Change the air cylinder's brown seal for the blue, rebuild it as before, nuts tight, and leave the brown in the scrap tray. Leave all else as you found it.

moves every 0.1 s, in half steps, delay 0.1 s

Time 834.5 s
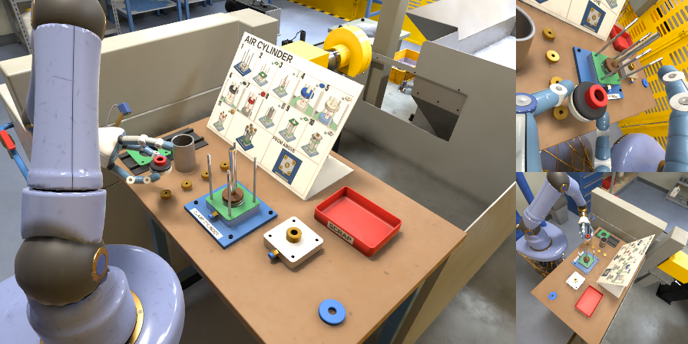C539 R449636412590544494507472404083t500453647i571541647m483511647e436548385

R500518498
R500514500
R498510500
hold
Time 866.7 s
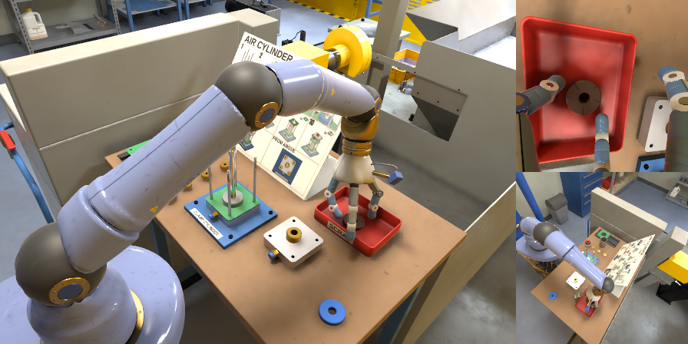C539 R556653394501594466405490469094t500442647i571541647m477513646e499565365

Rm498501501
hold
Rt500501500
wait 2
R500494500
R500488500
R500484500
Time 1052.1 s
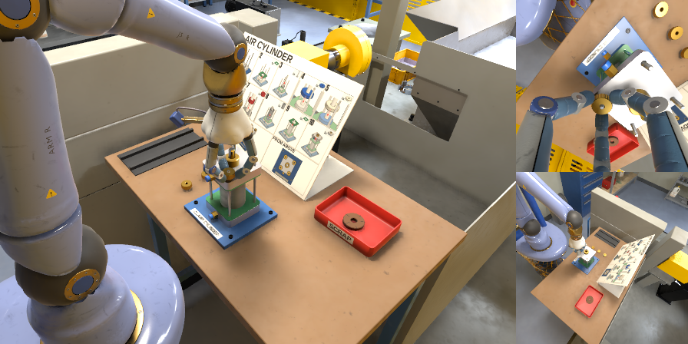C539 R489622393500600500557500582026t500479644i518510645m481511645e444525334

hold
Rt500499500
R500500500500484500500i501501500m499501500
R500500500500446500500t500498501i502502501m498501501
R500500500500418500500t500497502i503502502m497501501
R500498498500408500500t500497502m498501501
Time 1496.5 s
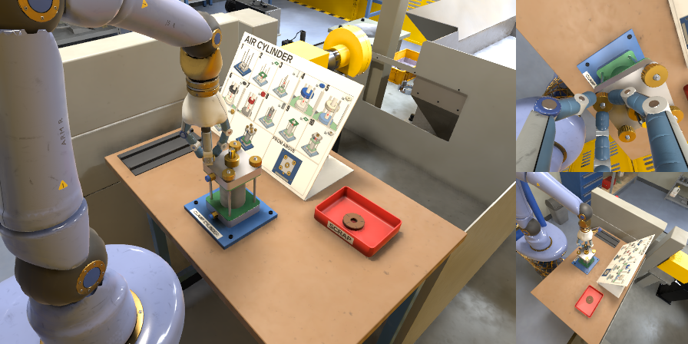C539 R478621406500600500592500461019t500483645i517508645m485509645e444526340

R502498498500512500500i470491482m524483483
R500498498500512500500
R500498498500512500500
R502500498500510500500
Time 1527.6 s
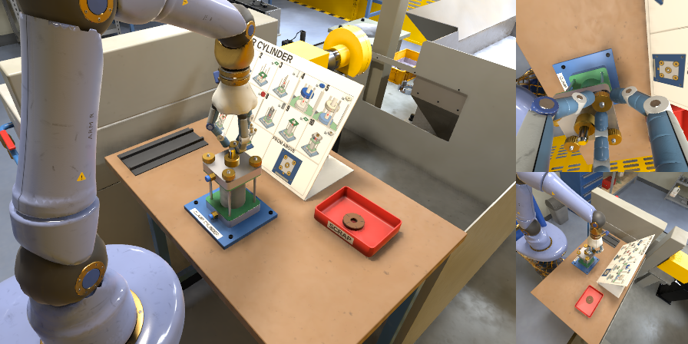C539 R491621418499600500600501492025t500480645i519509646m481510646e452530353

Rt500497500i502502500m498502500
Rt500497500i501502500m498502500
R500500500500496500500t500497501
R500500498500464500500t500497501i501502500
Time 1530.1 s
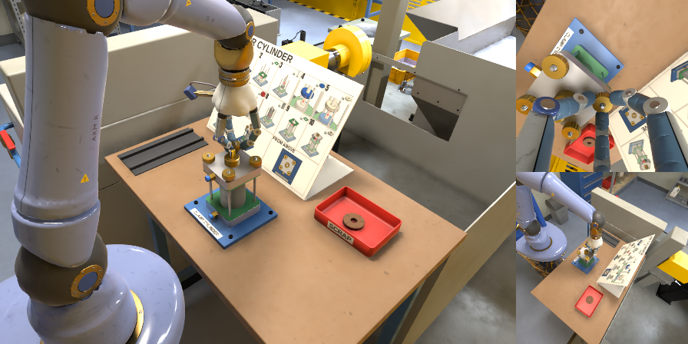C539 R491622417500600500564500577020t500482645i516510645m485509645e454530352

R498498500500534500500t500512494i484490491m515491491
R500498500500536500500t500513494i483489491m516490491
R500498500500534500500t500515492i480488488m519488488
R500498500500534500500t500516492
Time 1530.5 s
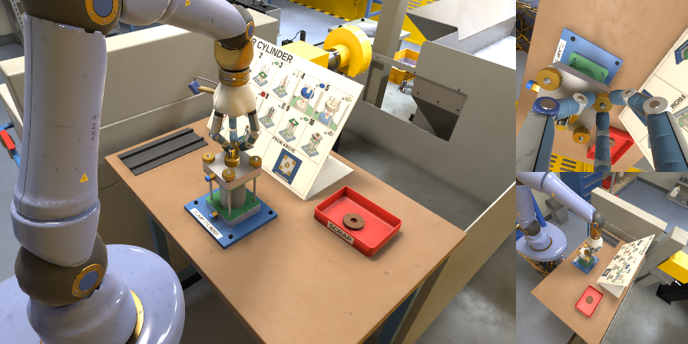C539 R491622417500600499582501557021t500482645i517509645m485510645e453530352

R498498500500534500500i479489488m519487488
R500498500500534500500m518486488
R500498500500534500500t500517491i477490487m519484487
R500498500500534500500t500516492i478492488m517485488
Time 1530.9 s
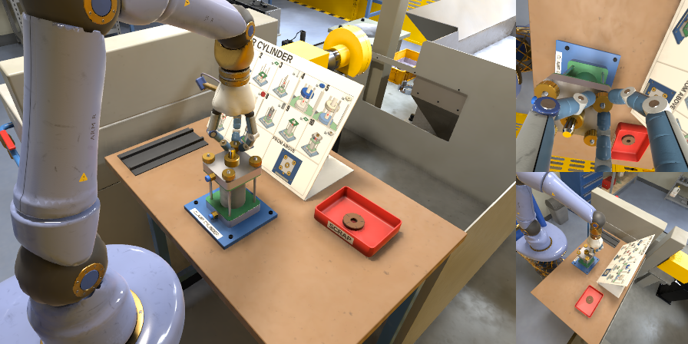C539 R491622417499600499594501534020t500482645i517507645m486511645e453530352

R500500500500534500500t500511495i484496493m511487493
R500500500500536498500t500512494i483496492m512486492
R500500500500536498500t500514493i481495490m514485490
R500500500500534500500t500515492i479494489m516483488
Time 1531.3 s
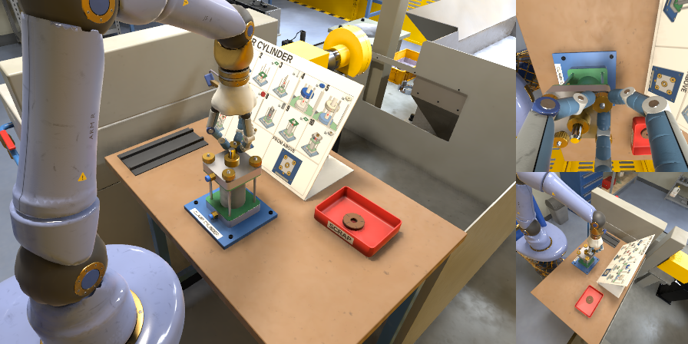C539 R491622418500600500600500508020t500482645i517507645m486511645e452530352

R500498500500532500500t500516492i478494488m517483487
R500498498500522500500m517482488
Rm517482487
Rm516481487
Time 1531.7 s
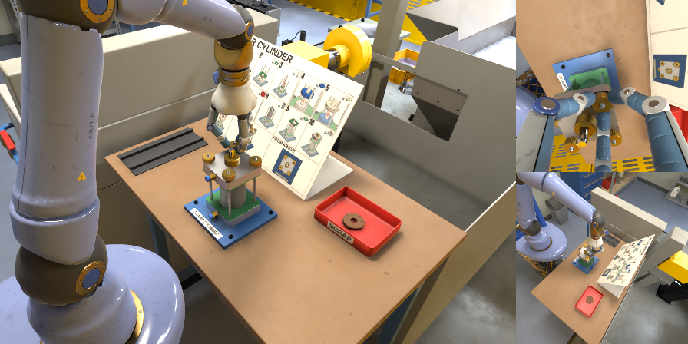C539 R491622418500600500600500492020t500482645i517507645m486511645e452530353

Ri478495489
Rt500513494i483494492m514487491
Rt500505498i493499497m505494497
Rt500499500i500501500m499500500
Rt500499500i501501500m499500500
Rt500498500i501501500m498500500
Rt500498500i501501500m498501500
Rt500497500i502502500m497501500
hold
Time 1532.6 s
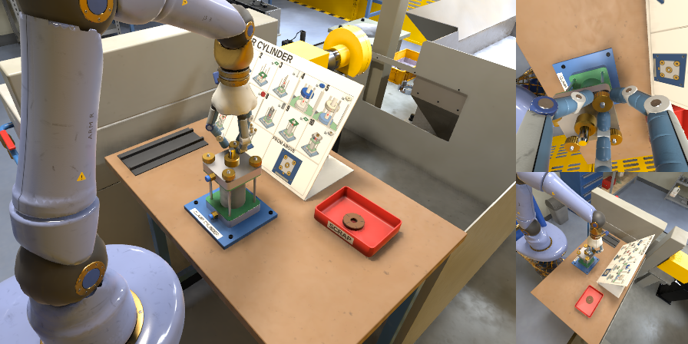C539 R491621417500600500600500492027t500479646i520508646m483512646e452530352

Rm497501500
Rt500498500i501502500m497500500
R500500500500496500500i501502501m497500501
R500500502500466500500t500498501i501502501m497500501
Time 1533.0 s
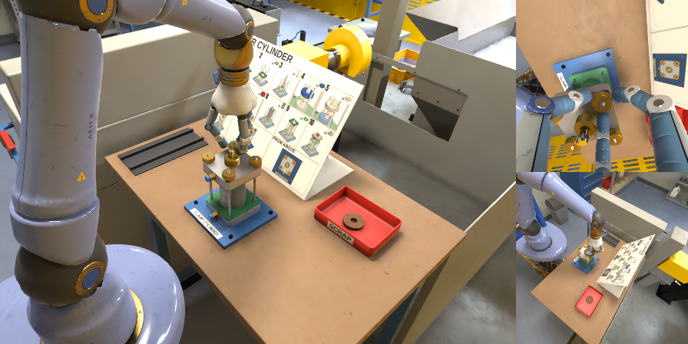C539 R491622417500600500600500494033t500476646i522511646m480513646e452530352

R500500502500430500500i501502501
R500498500500410500500
R500498500500406500500i500501500
R500500500500408500500
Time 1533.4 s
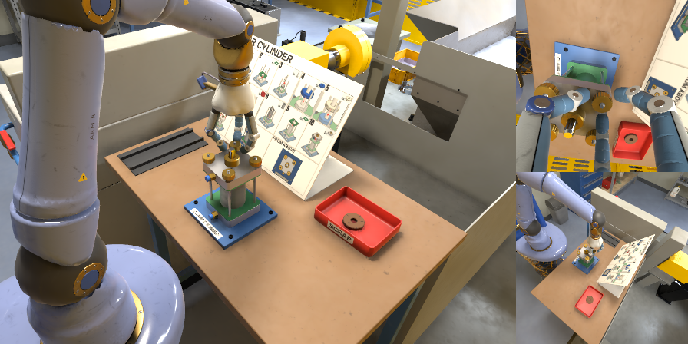C539 R491621418500600500585500553035t500474647i522513647m478513647e453530352

R502502500500416500500
R500500500500446500500
R500500500500480502500
hold
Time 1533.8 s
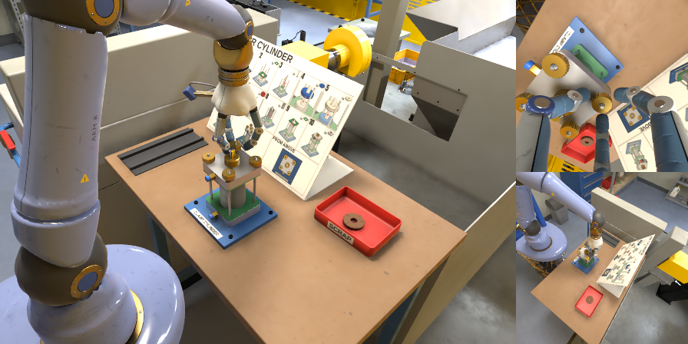C539 R491622417500600500556500583035t500474647i522513647m478513647e454530352

hold
Rt500503500i498499500m502499500
Rt500506500i495497500m504497500
Rm504497500
Rt500501500i498499500m502499500
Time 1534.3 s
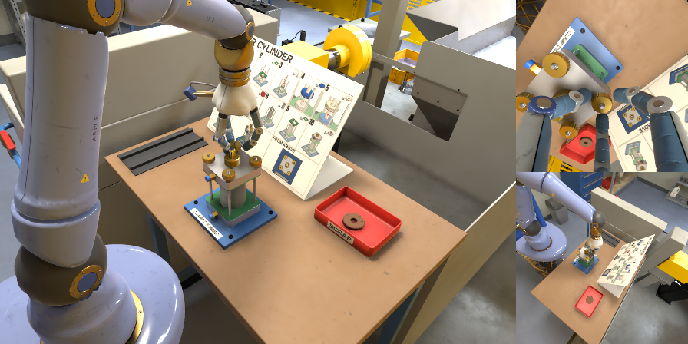C539 R491622417500600500556501583029t500478647i520511647m480512647e454530352

R500498500500502500500t500508497i491495496m509495496
R500498500500514500500t500513494i485492492m515492492
R500500498500530498500t500509496i490494495m509495496
R500498500500538498500t500509496i490494495m508495496
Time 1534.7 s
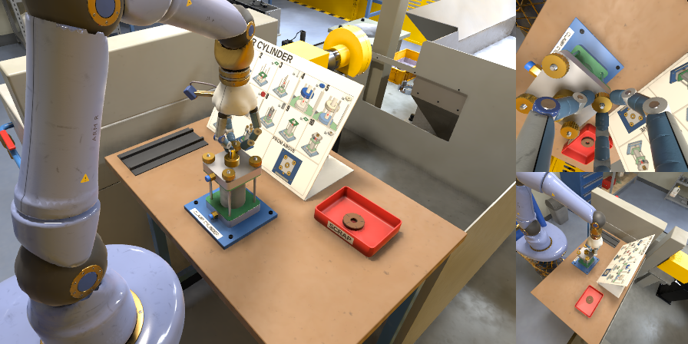C539 R491622417500600500563501578021t500481646i517510646m485510645e454530352

R500496500500540500500i488494494m507493496
R500498500500540500500t500510496i486494494m508491495
R500498500500538500500t500512495i484495493m509489494
R500498500500538500500i484496493m510488494
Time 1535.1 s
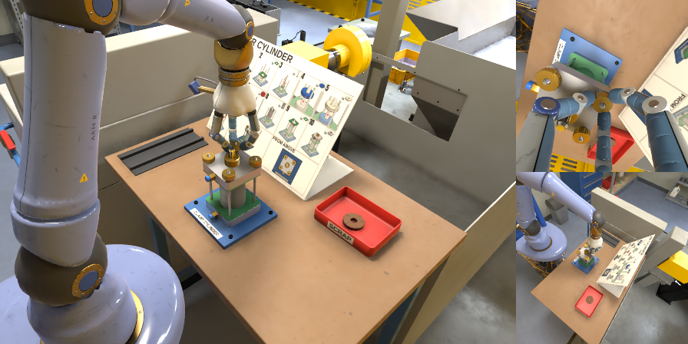C539 R491622418500600499583500556021t500482646i517507646m486512645e453530352

R500498500500540500500i484497493m509486494
R500498500500540500500t500510495i485500494m507486494
R500498498500538500500t500509496i486502495m505486495
R500498498500530500500t500508497i488503496m503486496
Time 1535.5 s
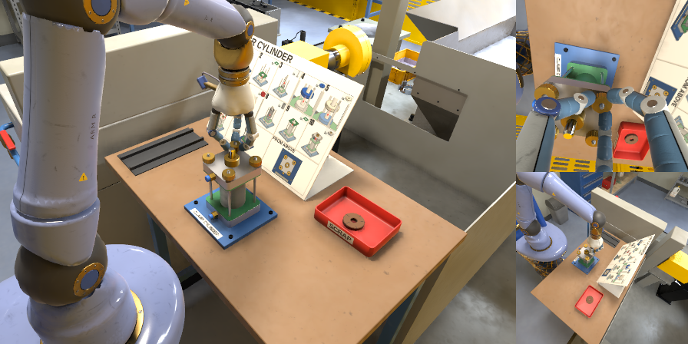C539 R491622418500600499596500529021t500482646i517506646m487513645e453530352

R500498498500520500500t500507497i489504496m502486496
R498498498500514500500i490504497m502487496
R500500500500496500500
R502500500500490500500t500506497i489502496m505491496
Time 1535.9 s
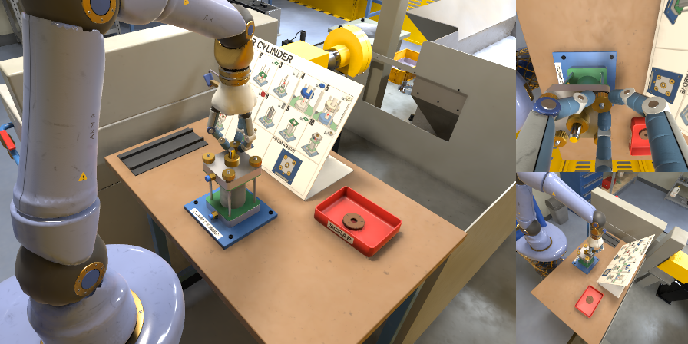C539 R491621418500600499599500517021t500482646i517509646m483508646e453530353

Rm507495497
hold
Ri491497497m508497497
Rt500504499i497496499m504498499
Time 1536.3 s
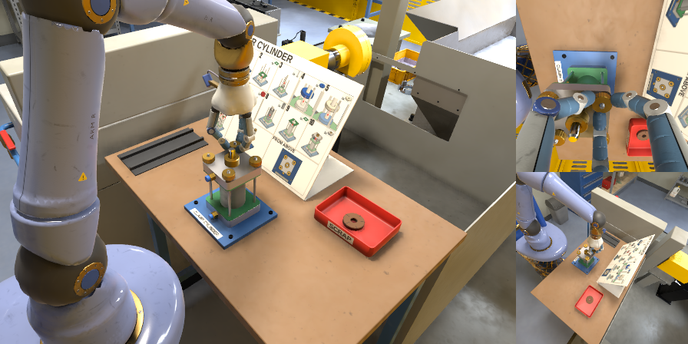C539 R491622418500600499598500521021t500481646i513514645m483507645e453530353

Rt500501500i502498500m500499500
Rt500499500i503499500m499500500
Rm498501500
Rt500498499i503500500m497501499
Rt500498500i503501500m497502500
Rt500496500i503502500
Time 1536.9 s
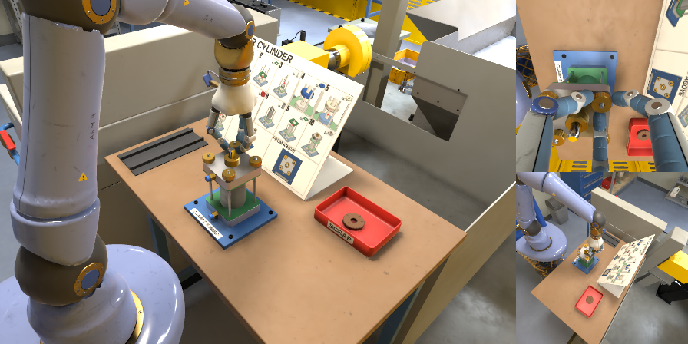C539 R491622418500600499598500520028t500478646i518513646m480508645e453530353

Ri503501500m498502500
Rt500497500i503500501m499503501
Rm499503501
R500498500i502499501m499503501
R498494500
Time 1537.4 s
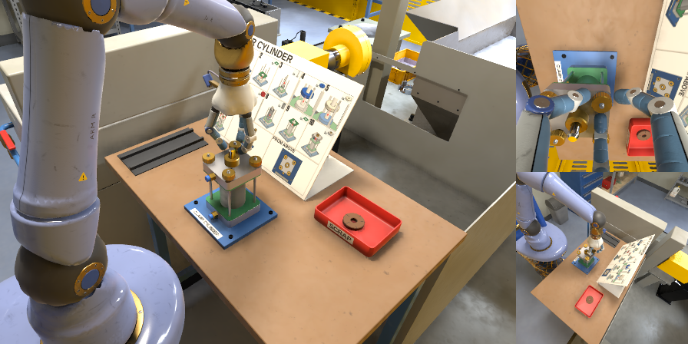C539 R491622418500600499598500520034t500475646i521514647m478511646e453530353

R498490500
R500488500m500501500
R502486500
R500484500
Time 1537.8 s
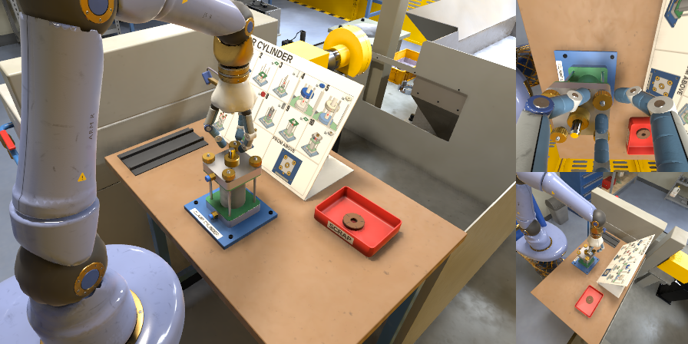C539 R491619418500600499598500521035t500475646i522513647m478513647e452530352

R500484500
R502486500
R502484498
R500482498
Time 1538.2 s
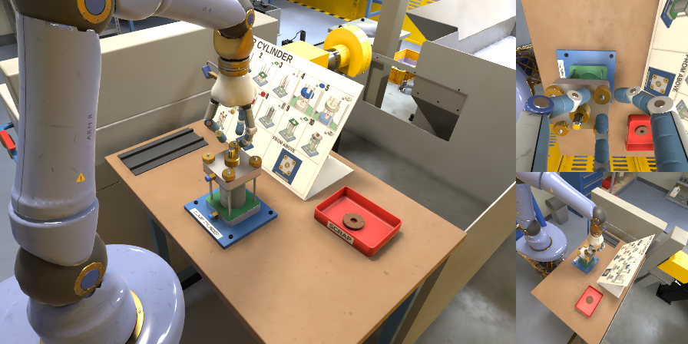C539 R491616418500600499598500520035t500475646i522513647m478513647e452529351

R500480500500496500500
R502480500500486500500
R504480496500476500500
R507482491500470500500
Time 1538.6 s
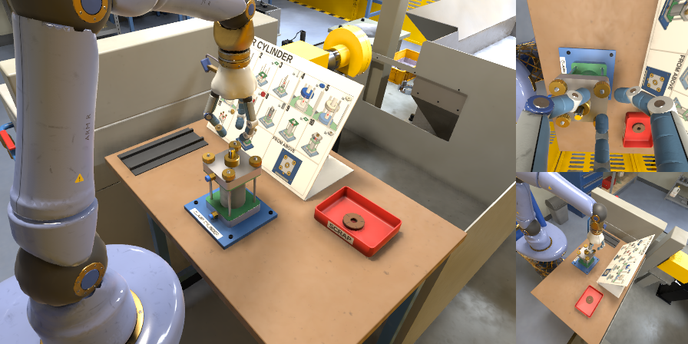C539 R492612417500600499596500528035t500475646i522513647m478513647e451529350

R509488487500466500500
R512494485500464500500
R514498483500464500500
R516500484500464500500
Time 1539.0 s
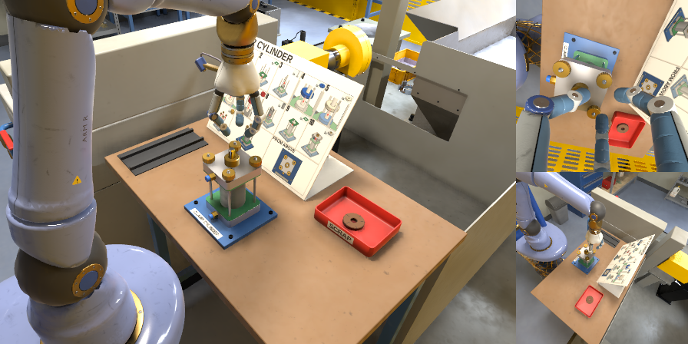C539 R494610414500600500586500552035t500475646i522513647m478513647e451528348

R518500482500464500500
R516498480500464500500
R514498479500464500500
R514500479500464500500
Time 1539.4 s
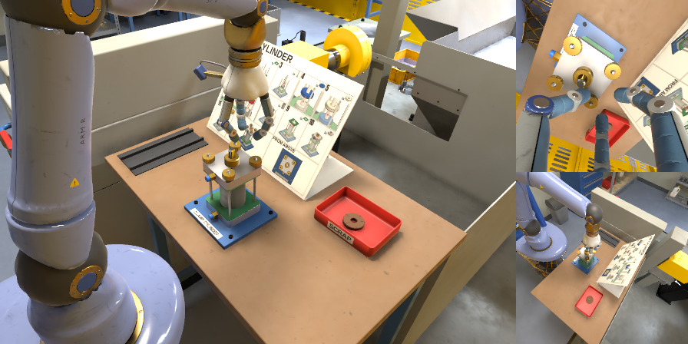C539 R497609410500600500568500573035t500475646i522513647m478513647e451528345

R518500482500464500500
R520500482498464500500
R518504484498464500500
R514510485500466500500
